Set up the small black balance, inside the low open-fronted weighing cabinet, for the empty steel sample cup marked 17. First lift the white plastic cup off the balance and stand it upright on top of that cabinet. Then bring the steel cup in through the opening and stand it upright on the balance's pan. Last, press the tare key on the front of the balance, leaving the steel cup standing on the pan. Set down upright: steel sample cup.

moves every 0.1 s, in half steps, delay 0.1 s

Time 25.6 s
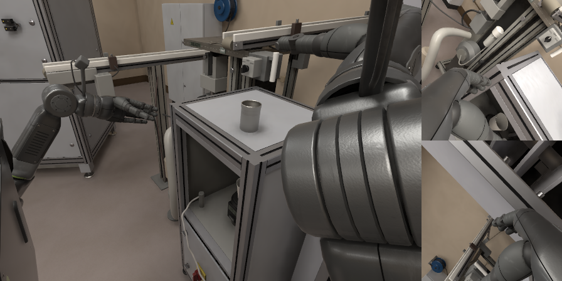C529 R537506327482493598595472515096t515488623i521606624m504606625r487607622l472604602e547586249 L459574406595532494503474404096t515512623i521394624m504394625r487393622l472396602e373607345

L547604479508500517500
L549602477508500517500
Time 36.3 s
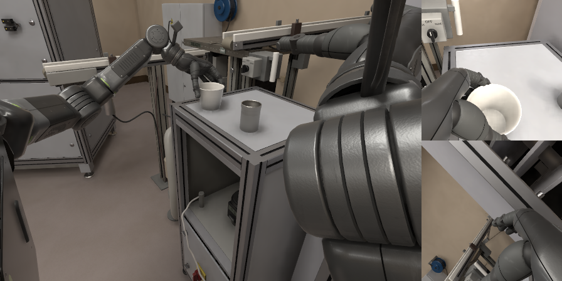C529 R537506327482493598595472515096t515488623i521606624m504606625r487607622l472604602e547586248 L502558429538577449420500440082t516503625i521405626m505408626r488411622l473409609e410561398

hold
hold
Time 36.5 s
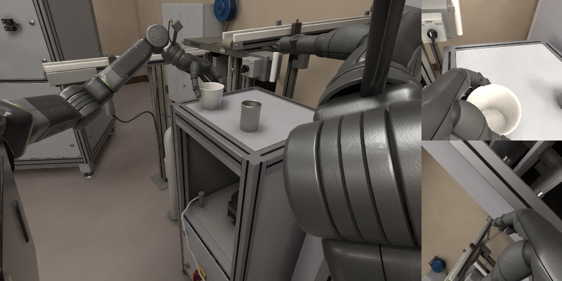C529 R538506327482493598595472515096t515488623i521606624m504606625r487607622l472604602e547586249 L502558429538577449420500440080t515501625i521405626m505409626r488411622l473409609e411561398

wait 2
L498496496t500495501i500505501m500503500
Lt500499500i500501500m500501500
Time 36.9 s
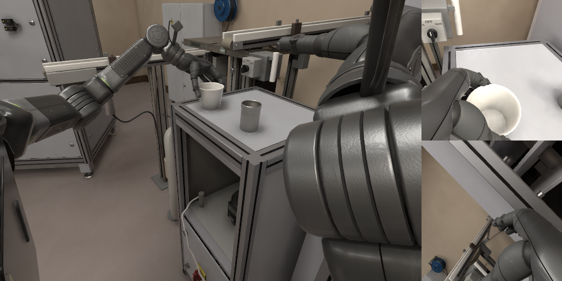C529 R537506327482493598595472515096t515488623i521606624m504606625r487607622l472604602e547586249 L502558429538577449420500440080t515501625i521405626m505409626r488411622l473409609e411561398

Lt500501500i500499500m500499500r500499500l500499500
Lt500501500i500499500m500498500r500498500l500498499
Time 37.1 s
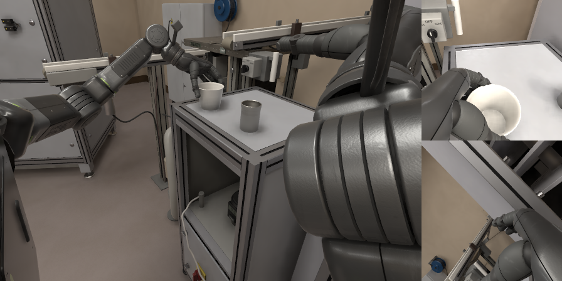C529 R537506327482493598595472515096t515488623i521606624m504606625r487607622l472604602e547586249 L501558429538577449420500440082t515503625i521404626m505408626r488411622l473409609e410561398

Lt500501500i500498500m500498500r500497500
L500496498t500501500i500498500m500497500r500497500l500496499
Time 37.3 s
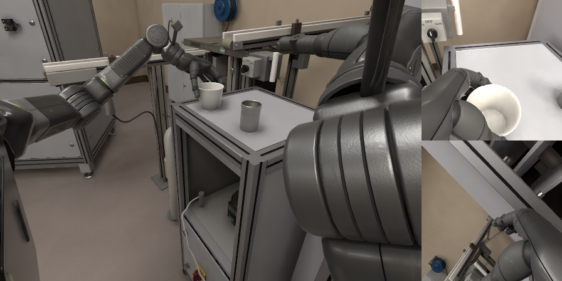C529 R537506327482493598595472515096t515488623i521606624m504606625r487607622l472604602e547586249 L501558429538577449420500440085t515504625i521403625m505407626r488409622l473410609e410561398

Lt500505499i500496500m500492500r500492500l500493497
Lt501507498i500495499m500488499r500488500l499489495
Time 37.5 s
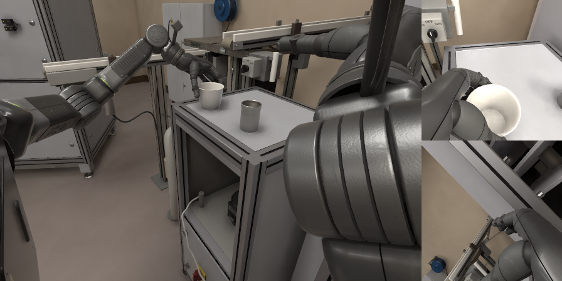C529 R537506327482493598595472515096t515488623i521606624m504606625r487607622l472604602e547586248 L502558429538577449420500440089t515506624i521400625m505404626r488406622l473406607e411561398

Lt501507498i500494498l499489495
Lt500504499i500496499r500493500
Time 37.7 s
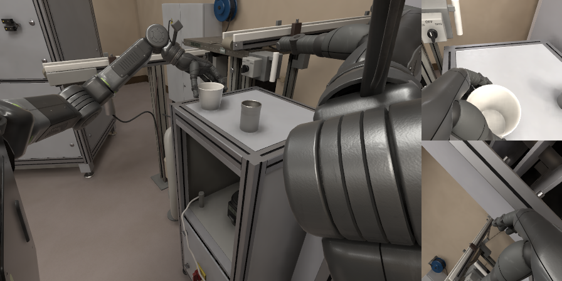C529 R537506327482493598595472515096t515488623i521606624m504606625r487607622l472604602e547586248 L502558429538577449420500440096t515510623i521398625m505397625r488399622l473401605e411561398

Lt500501500m499498500r500496500
Lr500497500
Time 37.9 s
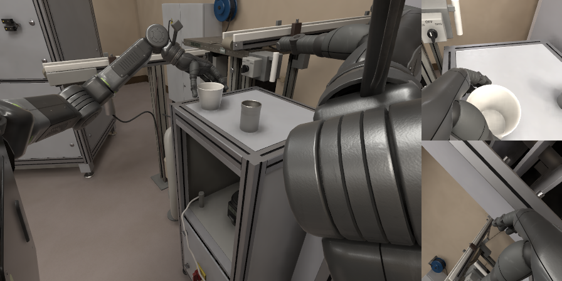C529 R537506327482493598595472515096t515488623i521606624m504606625r487607622l472604602e547586248 L502558429538577449420500440096t515513623i521394624m505394625r488395622l472397603e411561398

hold
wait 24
L493472505
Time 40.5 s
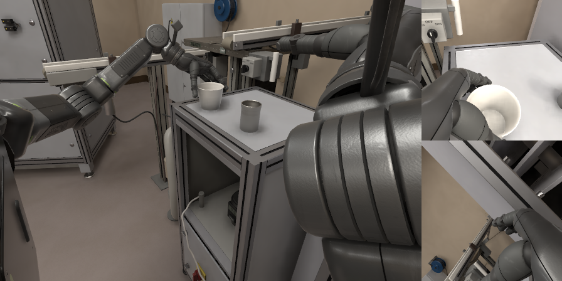C529 R537506327482493598595472515096t515488623i521606624m504606625r487607622l472604602e547586248 L502558429538577449420500440096t515512623i521394624m504393625r487393622l472397603e411561398

L487448513
L484422518
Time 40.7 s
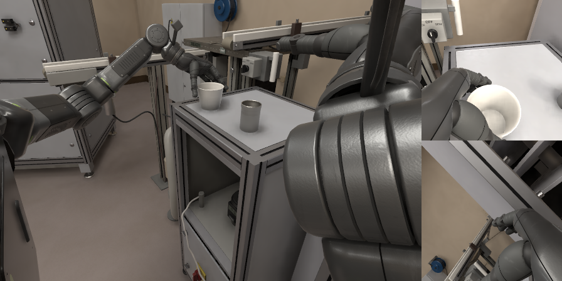C529 R537506327482493598595472515096t515488623i521606624m504606625r487607622l472604602e547586248 L501557429538577449420500440096t515512623i521394624m504393625r487393622l472397603e411560398

L489422509t500498501i500503501m500503500r500503500l500501501
L513440473502498500500
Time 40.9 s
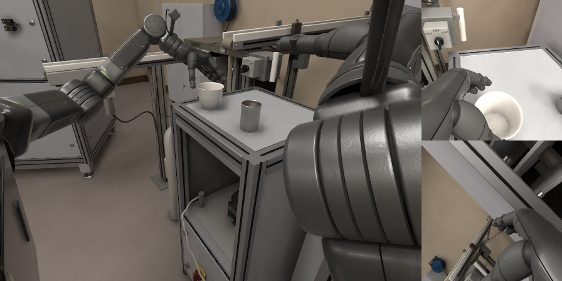C529 R537506327482493598595472515096t515488623i521606624m504606625r487607622l472604602e547586248 L499549431538577449420500440096t515512623i521394624m504393625r487393622l472397603e413556399

L541468434504498502500t500493501i500505501l500502501
L558488408t500488501i500509500m500507500r500506500l500506503
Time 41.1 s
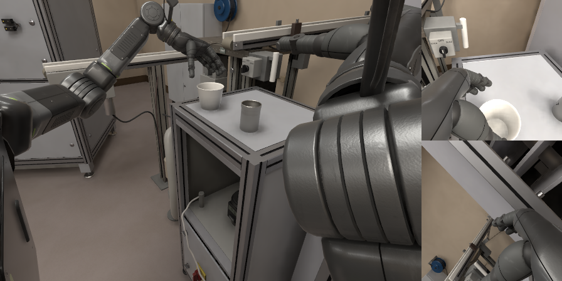C529 R537506327482493598595472515096t515488623i521606624m504606625r487607622l472604602e547586248 L501542429538578450420500440096t515510624i521397625m504396625r488396622l472398604e416554400

L561494406t500488501m500512500r500511500l500507503
L556498410502498500500i500504500m500512500r500511500l500506503
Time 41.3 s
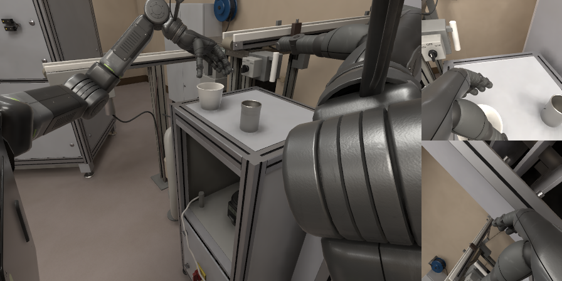C529 R538506327482493598595472515096t515488623i521606624m504606625r487607622l472604602e547586248 L507541420537579451420500439087t515503624i521404626m504400625r488399622l472401605e418555399

L551498417i500504500m500505500r500505500l500504502
L544504428502498502500t500507499i500504500r500503500
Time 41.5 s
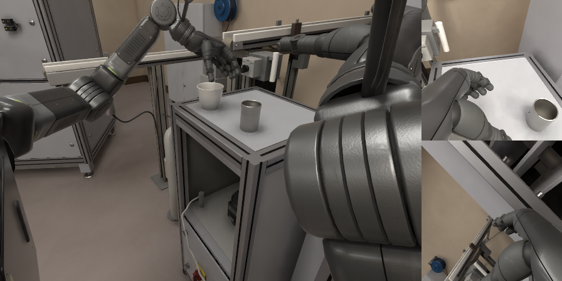C529 R538506327482493598595472515096t515488623i521606624m504606625r487607622l472604602e547586248 L512542413537579451421500439076t515497626i521405625m504407625r488406622l472405607e420556399

L534510443502500502500t500500501i500507500m500503500
L520506466t500500499i500500501m501500500
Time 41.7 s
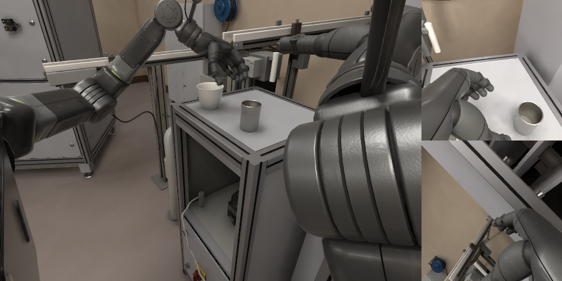C529 R538506327482493598595472515096t515488623i521606624m504606625r487607622l472604602e547586249 L518542405537580452421500438078t515501625i521409625m504408625r488408622l472407608e424557399

Lt500496499i500501500m500501500
Lt500493500i500503500m500501500
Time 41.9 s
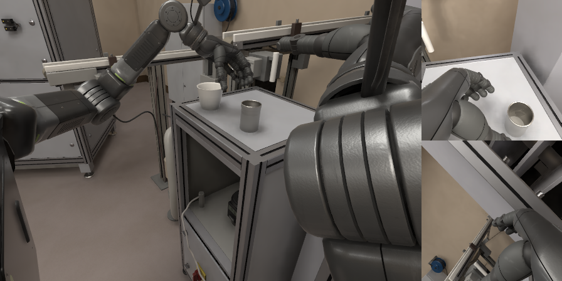C529 R538506327482493598595472515096t515488623i521606624m504606625r487607622l472604602e547586249 L519543402537580453421500439074t515498625i521410626m504409625r488409622l472407608e424557398

Lt500489500i500507500m500504500
Lt500501500i500499500m500501500
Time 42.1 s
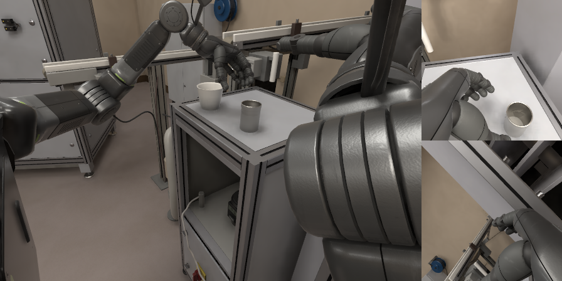C529 R537506327482493598595472515096t515488623i521606624m504606625r487607622l472604602e547586249 L519543402537580452421500439069t515495625i521412626m504410625r488409622l472407608e424557398

L507510489t500504499i500498500r500501500l500501501
L517532472t500505499i500496499e496516498
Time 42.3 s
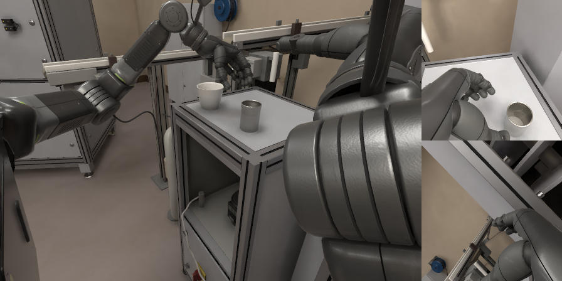C529 R537506327482493598595472515096t515488623i521606624m504606625r487607622l472604602e547586249 L519543402537580452421500439066t515493625i521413626m504411625r488409622l472407608e424558398

L527550459t500501499i500499499m500501500r500502500l500502501
L529554457t500499500m500501500
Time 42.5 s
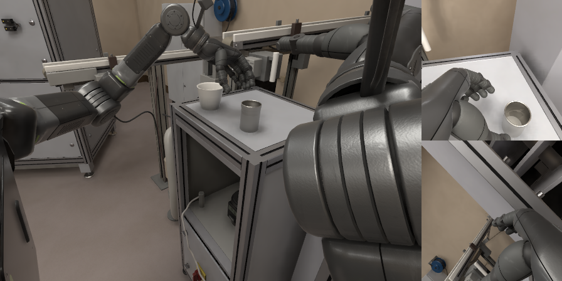C529 R538506327482493598595472515096t515488623i521606624m504606625r487607622l472604602e547586249 L522548399537580452421500439070t515496624i521411625m504411625r488409622l472408608e424560398

L527548459l500501500
L522540466
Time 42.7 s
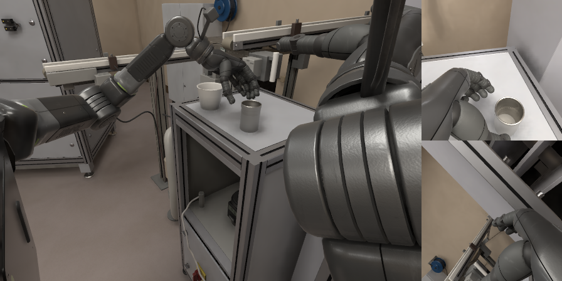C529 R538506327482493598595472515096t515488623i521606624m504606625r487607622l472604602e547586249 L524552396537580452421500439069t515495624i521411625m504411625r488410622l472409609e424562397

L515528477t500495500i500507501m500505500r500505500l500505500
L507512489l500507501
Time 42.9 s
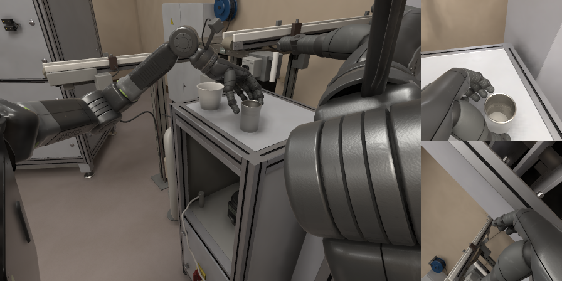C529 R538506327482493598595472515096t515488623i521606624m504606625r487607622l472604602e547586249 L527557392537580452421500439068t515495624i521411625m504412625r488411622l472410609e425565396

L503500494i500506500m500505500r500505500l500507501
Lt500496500i500505500m500505500r500505500l500506500
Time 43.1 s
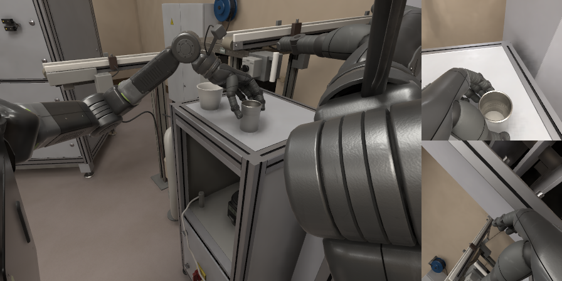C529 R538506327482493598595472515096t515488623i521606624m504606625r487607622l472604602e547586249 L527558391537580452421500439060t515491624i521417626m504416625r488415622l472415609e425566396

Lt500496500i500505500m500505500r500505500
Lt500496500i500505500m500505500r500505500l500504500
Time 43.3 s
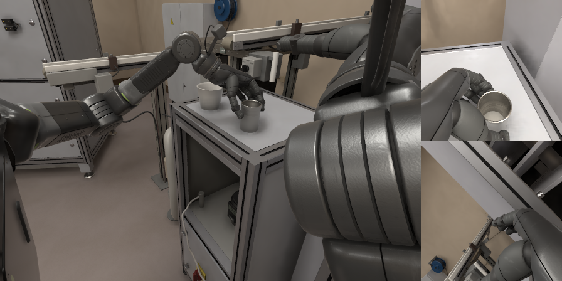C529 R538506327482493598595472515096t515488623i521606624m504606625r487607622l472604602e547586249 L528558391537580452421500439057t515490624i521419625m504418625r488417622l472418609e425566396

Lt500496500i500505500m500505500r500505500l500505500
Lt500496500i500502500m500505500r500505500l500505500
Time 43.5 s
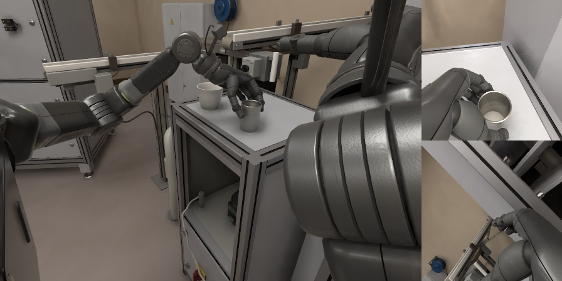C529 R538506327482493598595472515096t515488623i521606624m504606625r487607622l472604602e547586249 L528558391537580452421500439050t515487624i521423625m504422625r488421622l472421609e425566396

Lt500496500i500499500m500505500r500505500l500505500
Li500502500m500501500r500505500l500502500
